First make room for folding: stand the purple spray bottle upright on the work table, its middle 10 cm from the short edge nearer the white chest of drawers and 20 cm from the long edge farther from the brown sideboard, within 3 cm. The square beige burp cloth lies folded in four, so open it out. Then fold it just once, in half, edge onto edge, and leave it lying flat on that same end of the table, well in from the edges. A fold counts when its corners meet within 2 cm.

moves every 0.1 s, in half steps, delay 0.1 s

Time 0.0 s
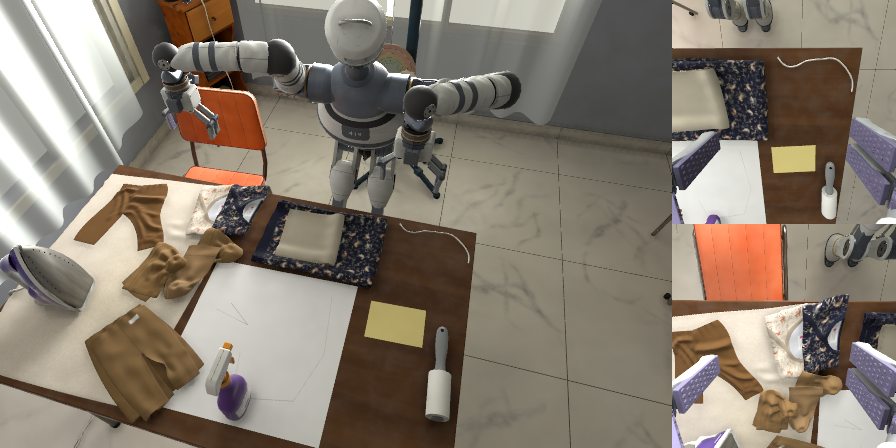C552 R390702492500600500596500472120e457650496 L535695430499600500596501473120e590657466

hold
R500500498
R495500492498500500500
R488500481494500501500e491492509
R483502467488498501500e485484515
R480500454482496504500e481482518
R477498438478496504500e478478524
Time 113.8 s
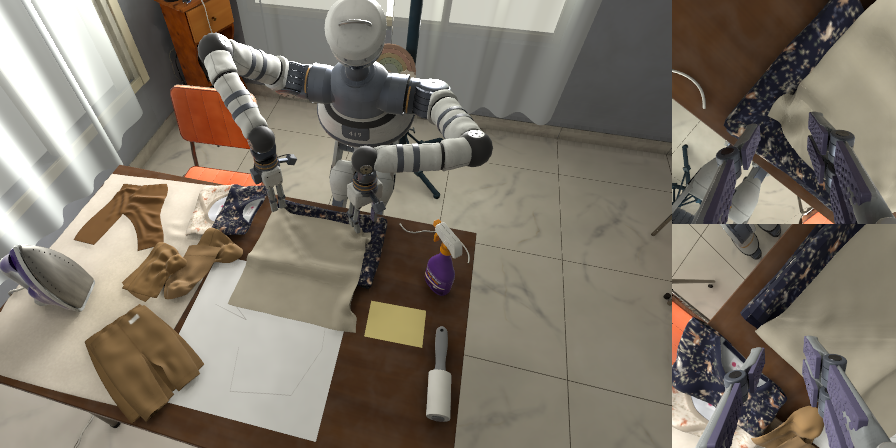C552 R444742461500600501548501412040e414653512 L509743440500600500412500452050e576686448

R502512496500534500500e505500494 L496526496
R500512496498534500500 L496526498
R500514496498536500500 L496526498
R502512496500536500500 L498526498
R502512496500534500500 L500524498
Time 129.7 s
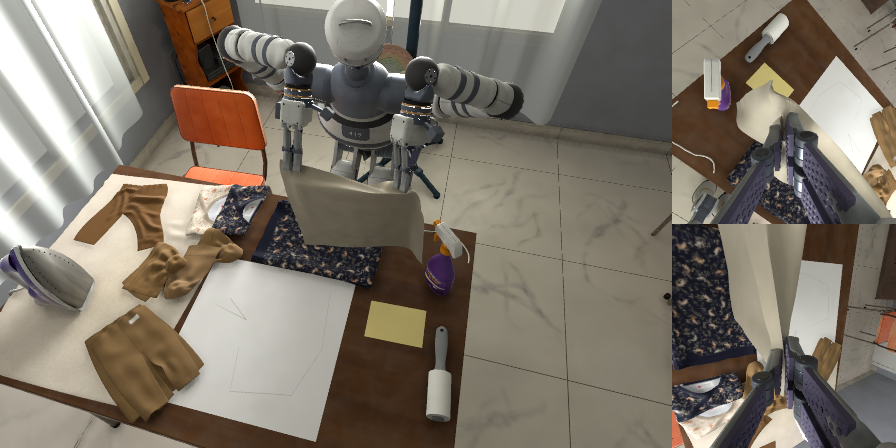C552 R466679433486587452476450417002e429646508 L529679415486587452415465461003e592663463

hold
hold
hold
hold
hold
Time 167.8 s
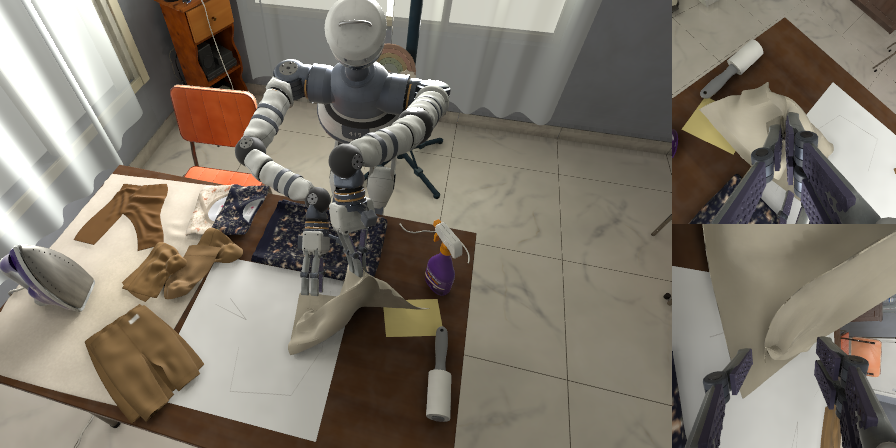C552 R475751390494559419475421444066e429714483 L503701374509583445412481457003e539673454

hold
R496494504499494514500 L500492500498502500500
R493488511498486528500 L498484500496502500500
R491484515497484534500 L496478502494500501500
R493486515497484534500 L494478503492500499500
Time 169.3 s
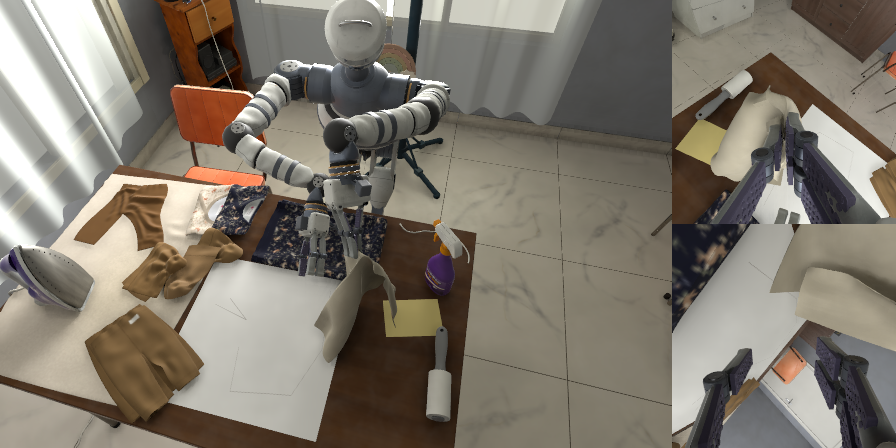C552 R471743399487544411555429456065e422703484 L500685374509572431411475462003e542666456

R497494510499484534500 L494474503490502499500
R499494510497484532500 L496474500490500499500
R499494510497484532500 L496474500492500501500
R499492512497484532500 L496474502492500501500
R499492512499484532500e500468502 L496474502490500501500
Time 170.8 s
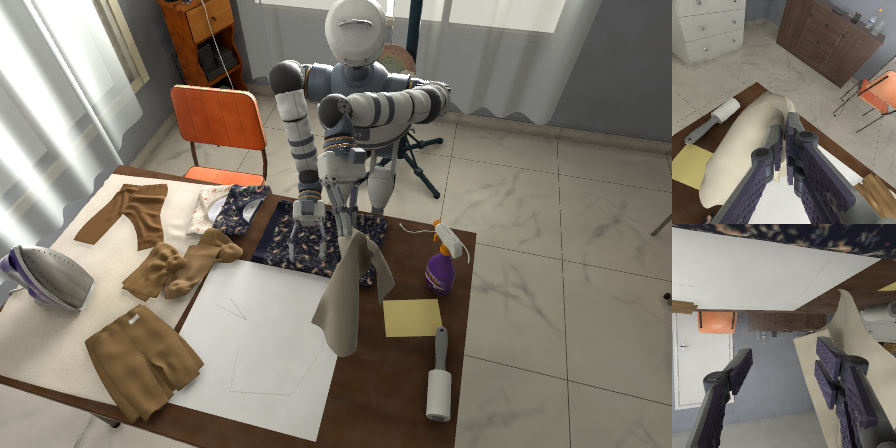C552 R471737408497527404600499496066e461660488 L497669375508558419410468469003e543661459

hold
hold
hold
hold
hold
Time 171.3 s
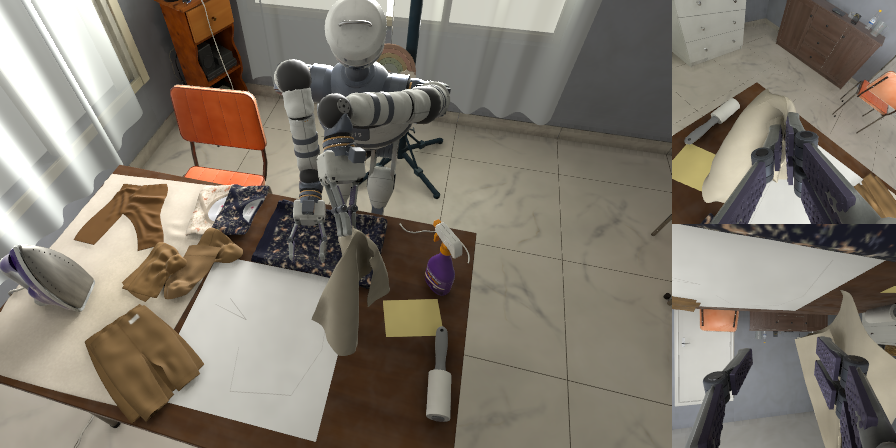C552 R470737408495528404600501495066e466659489 L497669376508558419411468469003e543661460

hold
hold
hold
hold
hold
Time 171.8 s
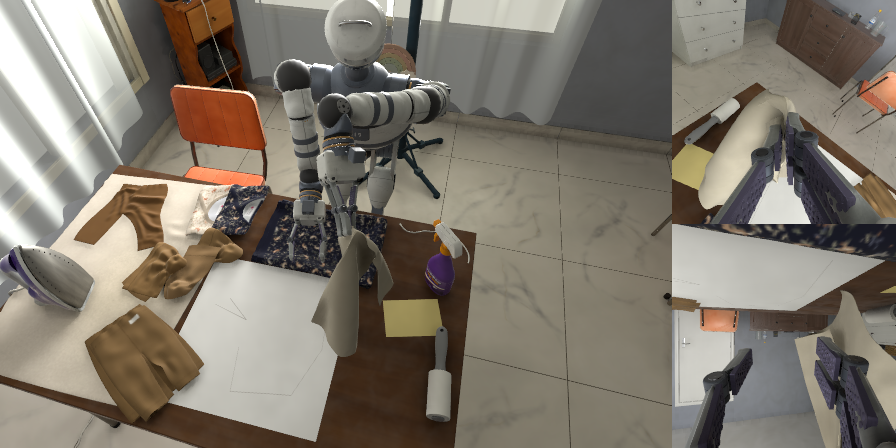C552 R471737408495528404600501495065e466659489 L497669375508558419411468469003e543661460

hold
hold
hold
hold
hold
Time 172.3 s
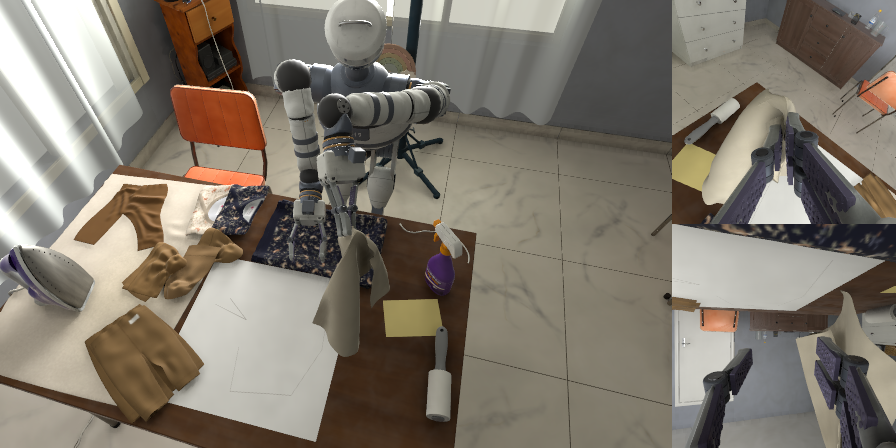C552 R471737408495528404600501495065e466659489 L497669375508558419411468469003e543661460

hold
hold
hold
hold
hold
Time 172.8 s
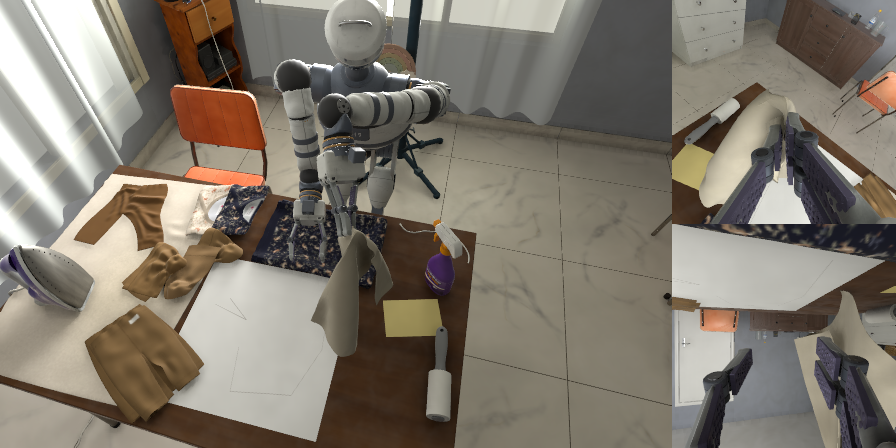C552 R471737408495528404600501495065e466659489 L497669375508558419411468469003e543661460

hold
hold
hold
hold
hold
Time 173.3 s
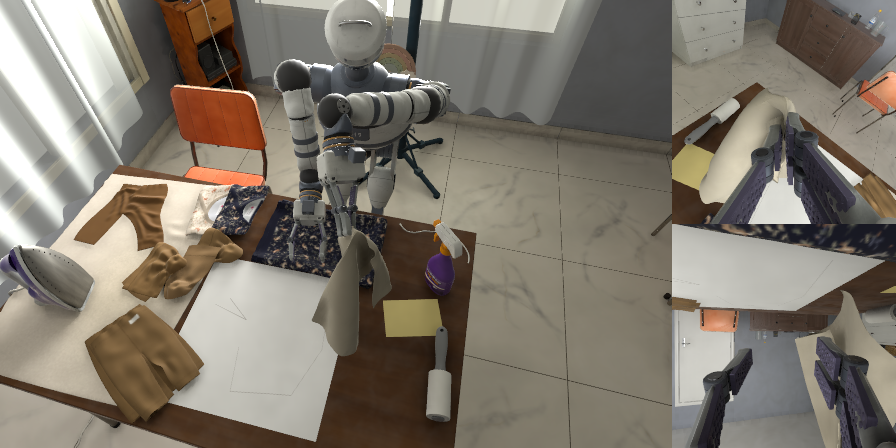C552 R471737408495528404600501495065e466659489 L497669375508558419411468469003e543661460

hold
hold
hold
hold
hold
hold
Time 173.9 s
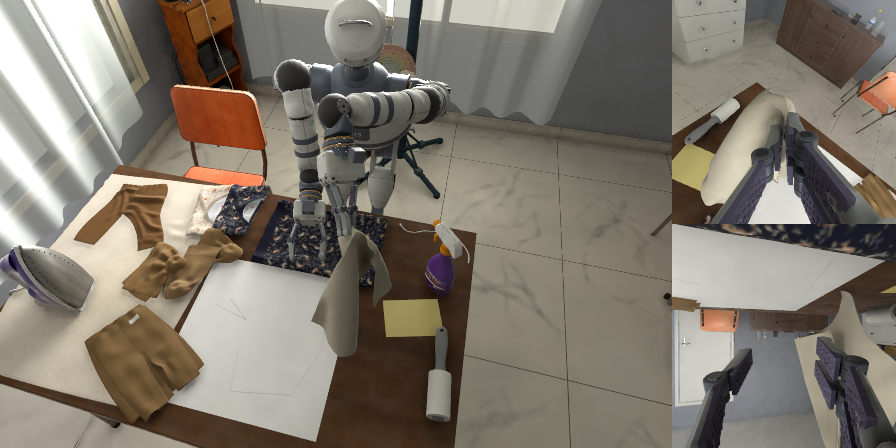C552 R471737408495528404600501495065e466659489 L497669375508558419411468469003e543661460

hold
hold
hold
hold
hold
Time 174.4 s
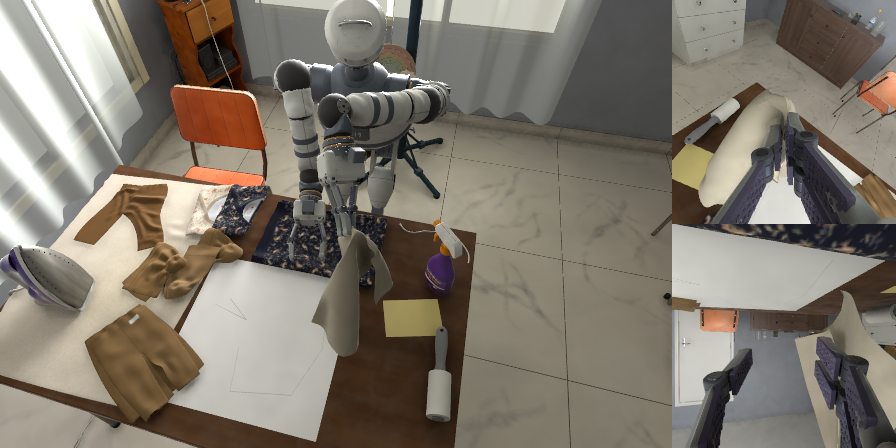C552 R471737408495528404600501495065e466659489 L497669375508558419411468469003e543661460

hold
hold
hold
hold
hold
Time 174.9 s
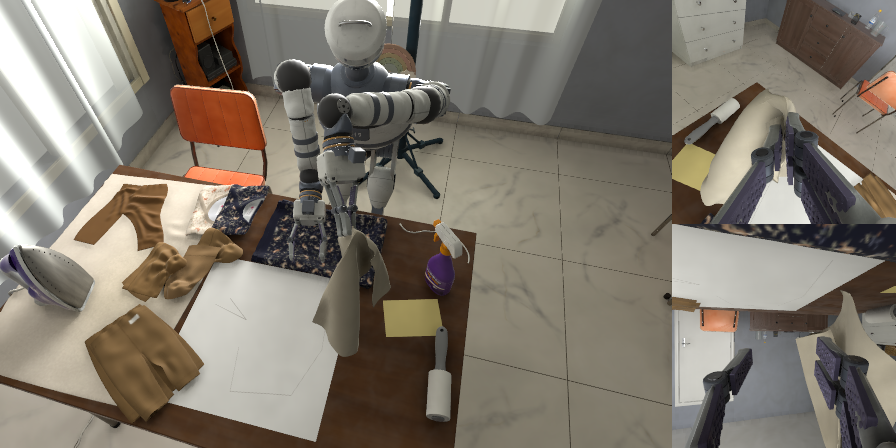C552 R471737408495528404600501495065e466659489 L497669375508558419411468469003e543661460

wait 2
L500500500497480530500
L500500500493458561500
L500500500492450571500
L500500500494450571500
L500500500494450573500
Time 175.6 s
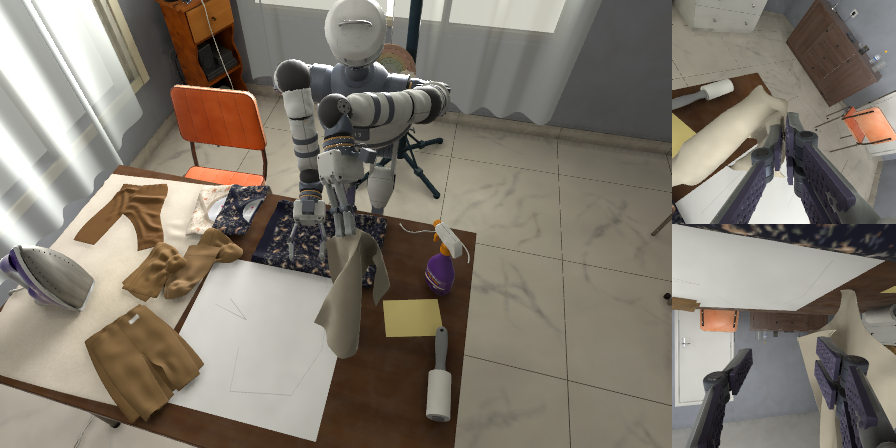C552 R471737408495528404600501495065e466659489 L497669375508557418437439451003e543661459

L500500500492450573500e497506494
L500500500492448571500
L500500500494448573500
L500496500492450573500
L500500500492448573500e499508494
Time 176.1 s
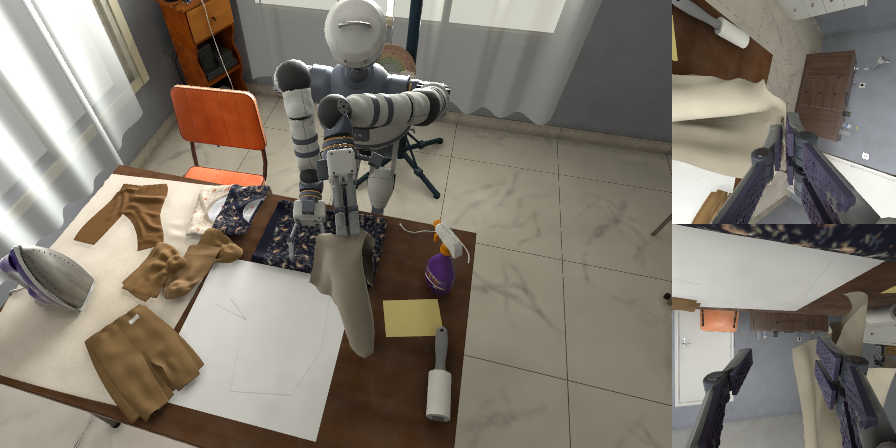C552 R470737408495528404600501495065e466659489 L497669375508557419515419444003e543662459

L500502500494450571500
L500500500492448573500
L500502500492448573500
L500498500492450573500
L500500500494450571500e496510496
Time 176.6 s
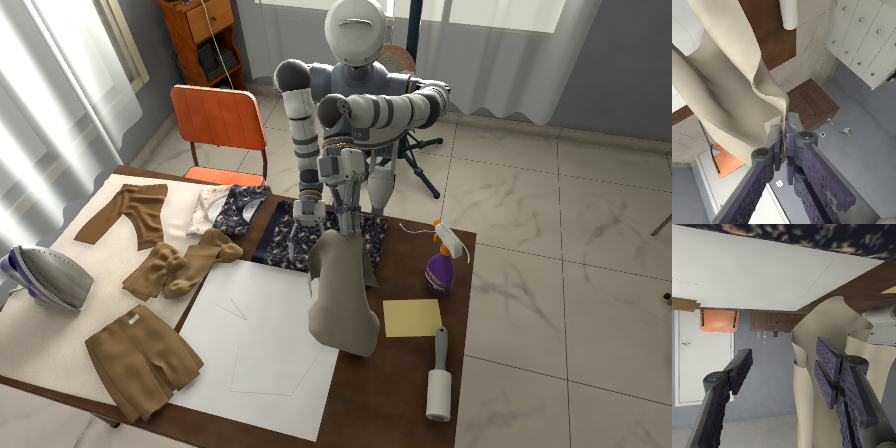C552 R470737408495528404600501495066e466659489 L497669375508557418584451474003e543663458

L500500500494448573500
L500500500492448575500
L500500500492454567500
L500500500496470543500
hold
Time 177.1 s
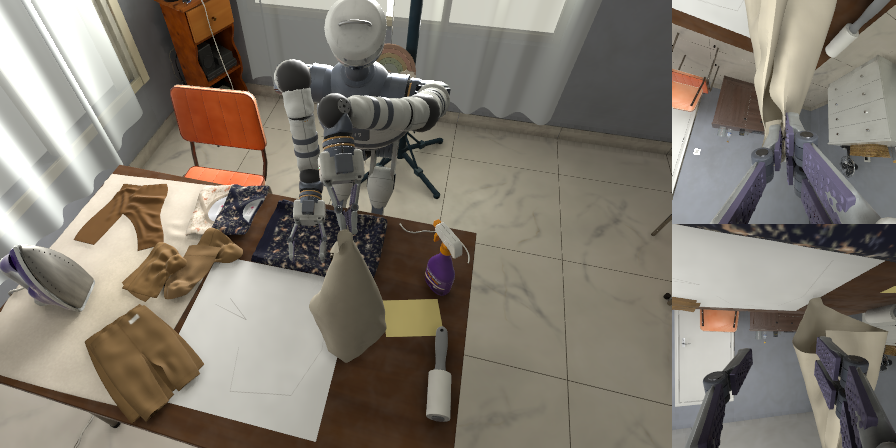C552 R471737408495528404600501495066e466659489 L497669376508557418597515520003e542665457

hold
hold
hold
hold
hold
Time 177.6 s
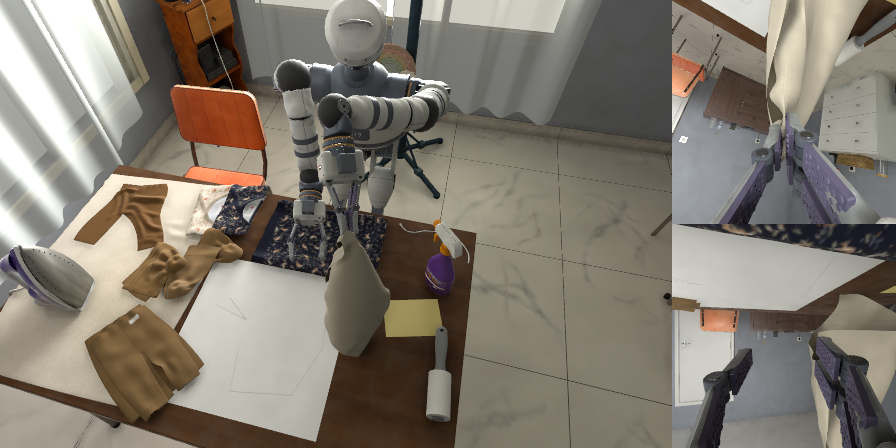C552 R470737408495528404600501495066e466659489 L497669375508558419595521524003e542665457

hold
hold
hold
hold
hold
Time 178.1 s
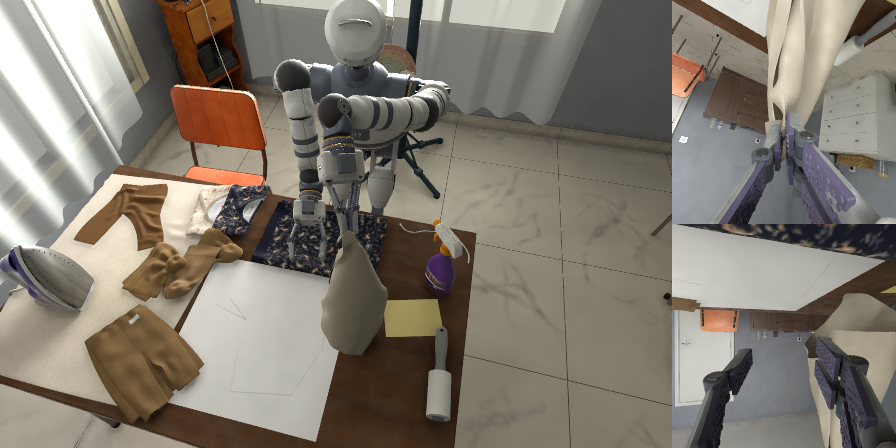C552 R470737408495528404600501495066e466659489 L497669375508558419595521524003e542665457

hold
hold
hold
hold
hold
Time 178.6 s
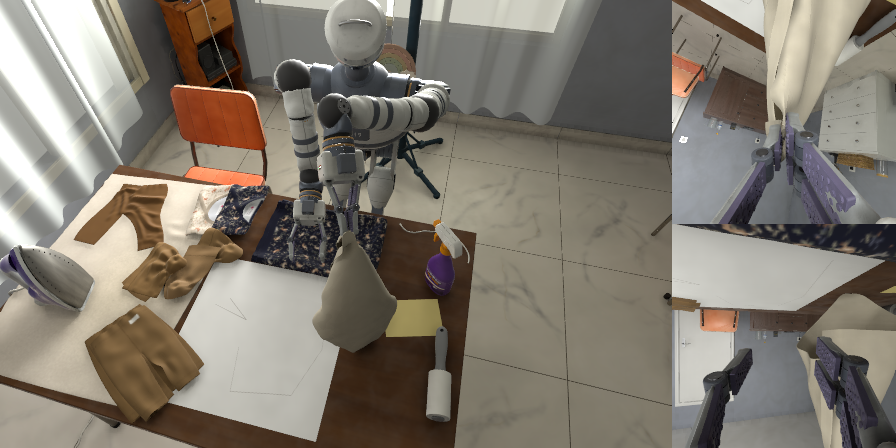C552 R470737408495528404600501495066e466659489 L497669375508558419595521524003e542665457

hold
hold
hold
hold
hold
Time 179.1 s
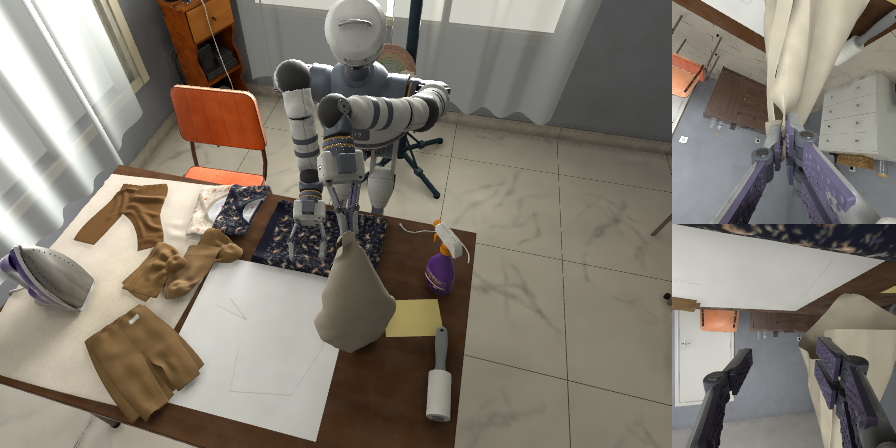C552 R470737408495528404600501495066e466659489 L497669375508558419595521524003e542665457

hold
hold
hold
hold
hold
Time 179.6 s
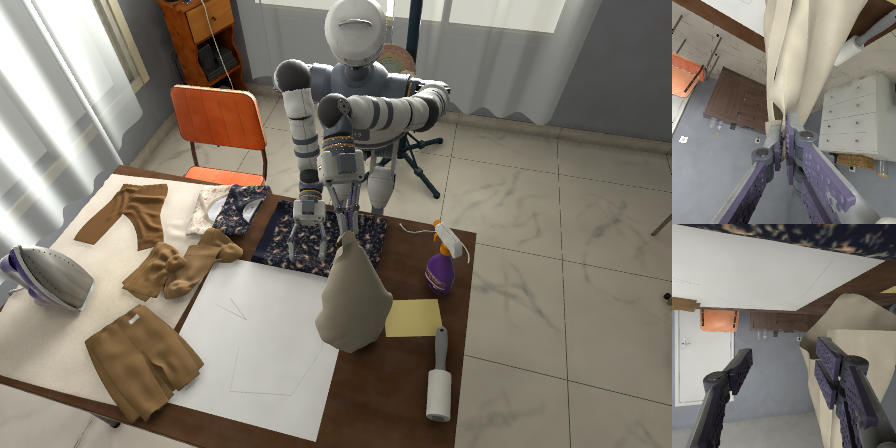C552 R470737408495528404600501495066e466659489 L497669375508558419595521524003e542665457

hold
hold
hold
hold
hold
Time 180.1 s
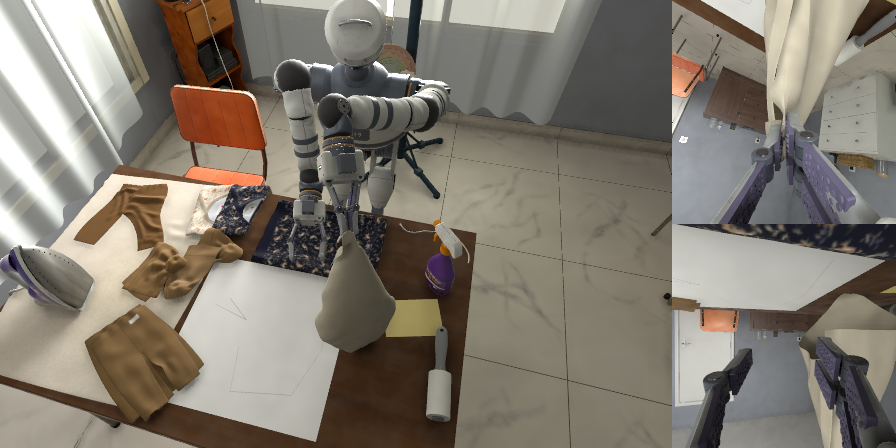C552 R470737408495528404600501495066e466659489 L497669375508558419595521524003e542665457

hold
hold
hold
hold
hold
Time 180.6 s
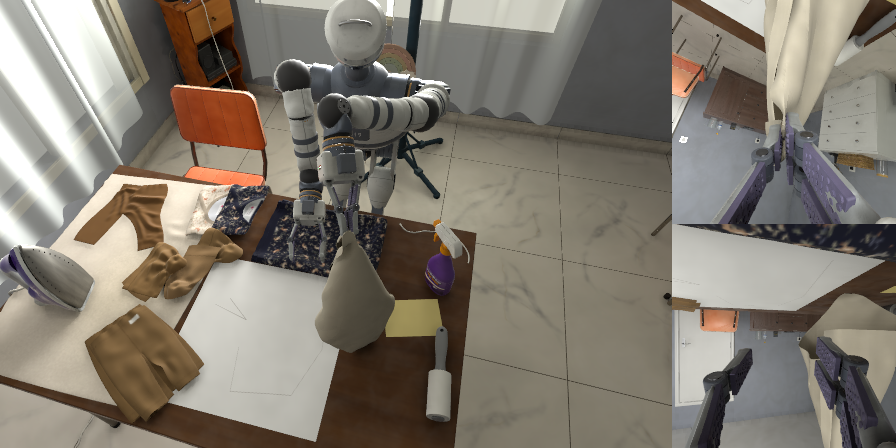C552 R470737408495528404600501495066e466659489 L497669375508558419595521524003e542665457

hold
hold
hold
hold
hold
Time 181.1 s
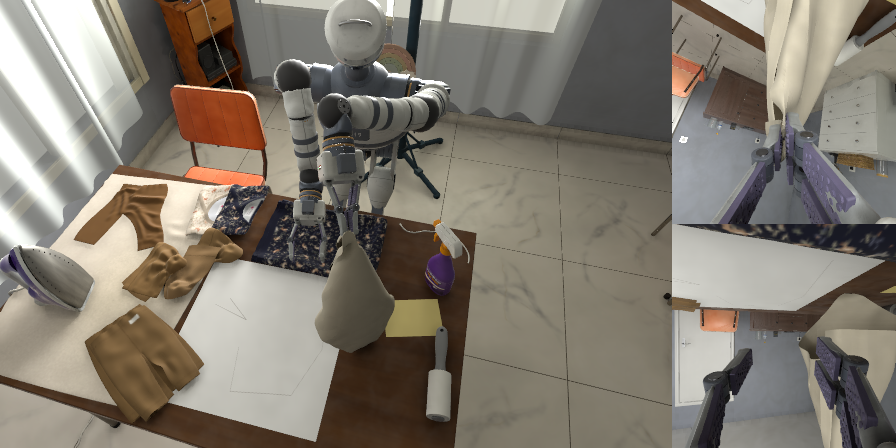C552 R470737408495528404600501495066e466659489 L497669375508558419595521524003e542665457

hold
R519484488498504500480e498496502
R542466476498512500500e502496504
R554456469498516500500e508498503
R556456471496516500500e512504499
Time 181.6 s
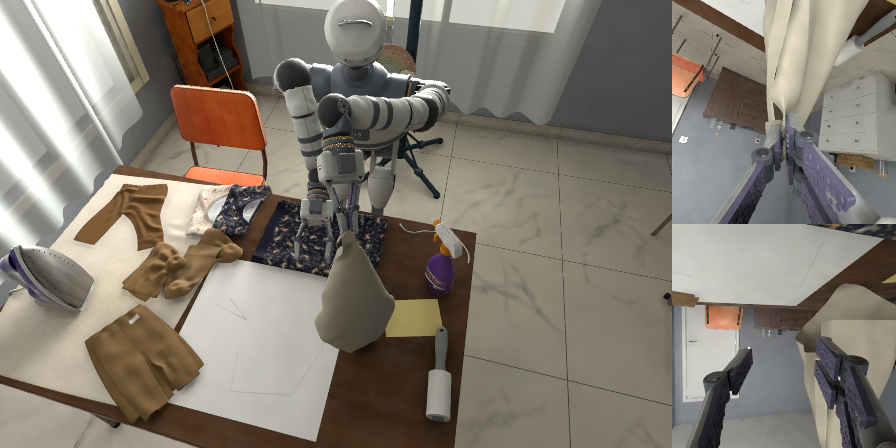C552 R476733404489527404599501489061e466659489 L497669375508558419595521524003e542665457

R554458473496516498500e509512493
R550464476498514498500e505518490
R544470478498510500500e501520488 L500502500500500502500
R531476483498508500500e499518488
R517486492e499512492 L500498500
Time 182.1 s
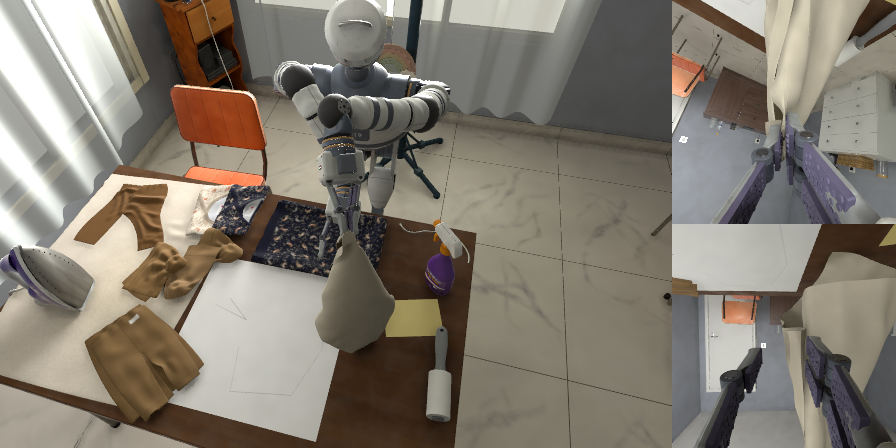C552 R489723398477525406597500476046e468662488 L497669376508558419595522524003e542665457

R506496497
hold
R500498500498500500500
R500500500
hold
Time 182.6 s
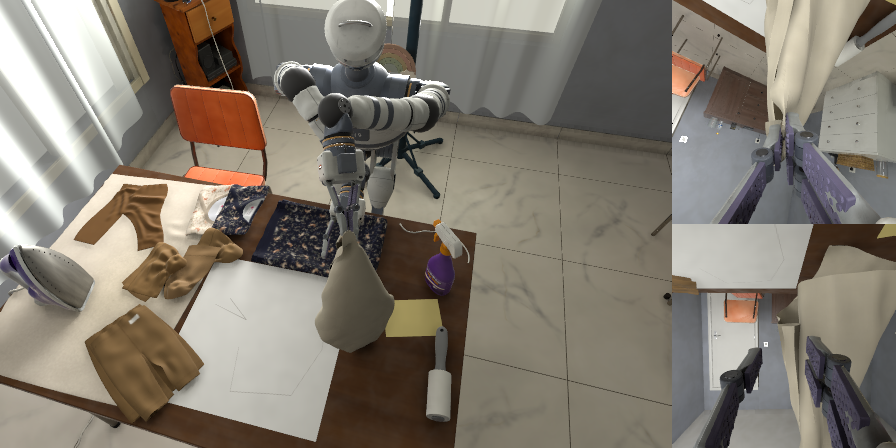C552 R491722397475524406597500475045e468663487 L497669375508558419595522524003e542665457

hold
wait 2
Re483508491
Re454524480
Re435542471
Re435554471
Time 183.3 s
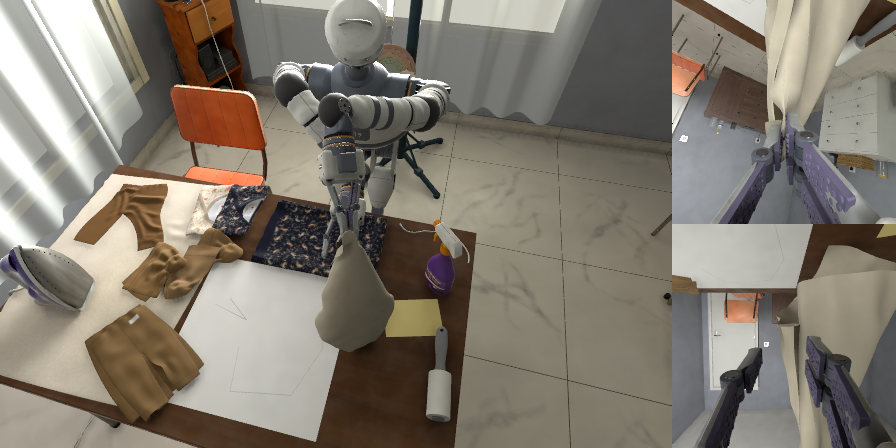C552 R491722397475525406597500474045e464666485 L497669376508558419595522524003e542665457

R500500498e440560475
Re444564479
Re463548487 Le500502500
R500498500
hold
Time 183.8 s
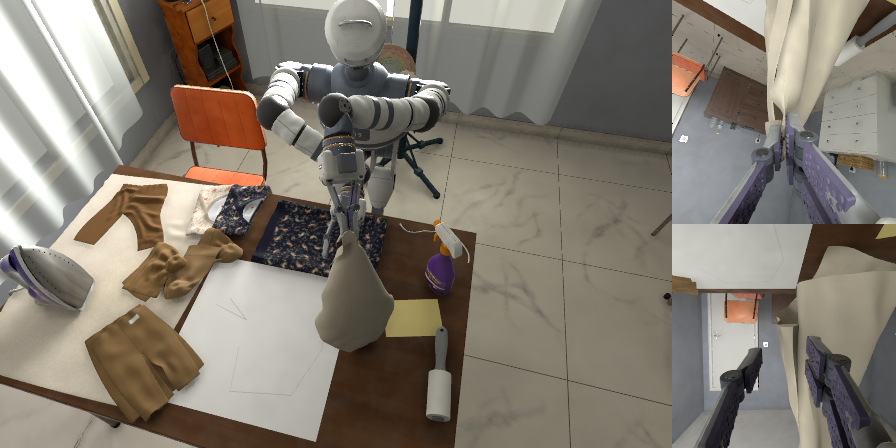C552 R491722397475525406597500474046e451679479 L497669376508558419595522524003e542665457

hold
hold
hold
hold
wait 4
R503502486498508500500
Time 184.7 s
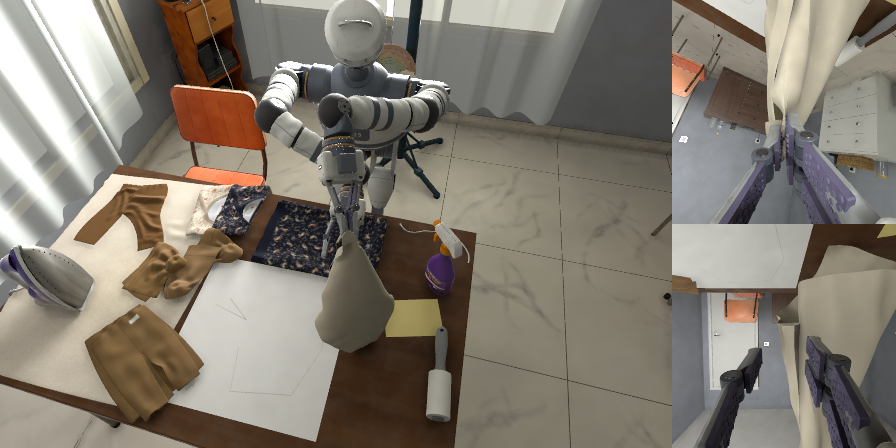C552 R490722397475524406597500475045e449680479 L497669375508558419595522524003e542665457

R506502471496514502500
R509504467496518502500
R507502469496518502500
R501502470498514500500
R495502468498508500500
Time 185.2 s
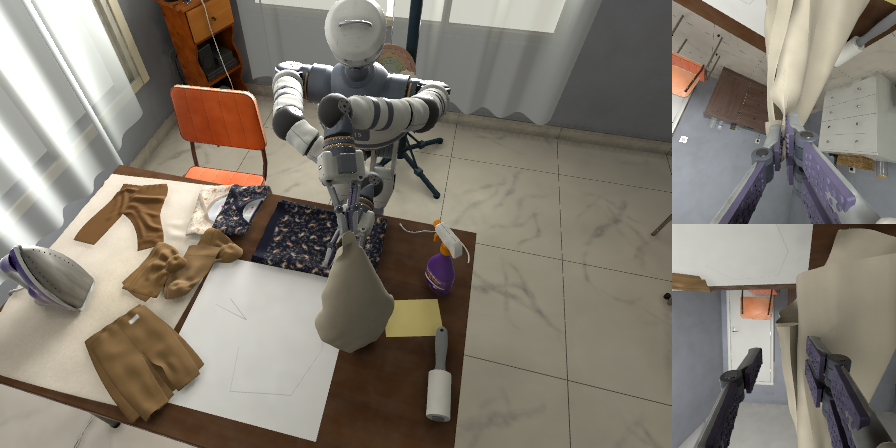C552 R492722390462521410592500461045e460686477 L497669375508558419595521524003e542665457

R491504469
R489504469
R488504473
R490502477
R495502486
